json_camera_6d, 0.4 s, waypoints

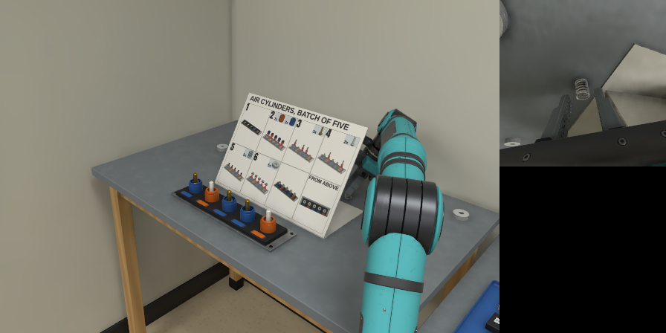R 296 62 1329, -47 75 47, -22 42 -88, 34. Base. Camera 664, 1 -90 -43
{"arm": {"position": [0.296, 0.062, 1.329], "rotation": [0.855, 0.517, 0.035, -0.217, 0.418, -0.882], "gripper": 0.034}, "base": [0.000, 0.000, 0.000]}

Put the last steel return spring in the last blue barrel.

{"arm": {"position": [0.296, 0.067, 1.332], "rotation": [0.855, 0.517, 0.036, -0.216, 0.418, -0.882], "gripper": 0.034}, "base": [0.000, 0.000, 0.000]}
